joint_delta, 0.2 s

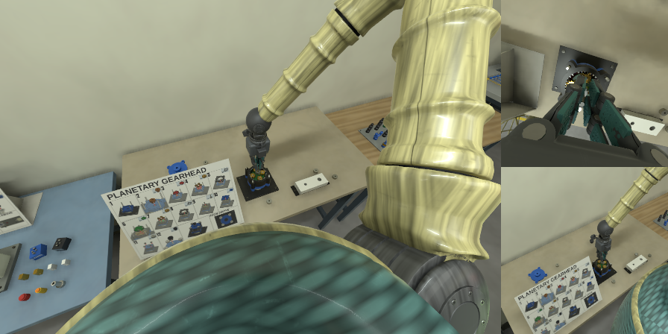R joints 132 30 18 127 -80 -34 69, 569 -234 153, 0 0 -100, -1 -100 0, 9. Torso joints 802. Base. Head -21 53. Camera 118 -27 792, 55 -22 -80, -37 -93 0

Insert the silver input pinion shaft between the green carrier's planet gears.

R499499499500499501501491 B500500500
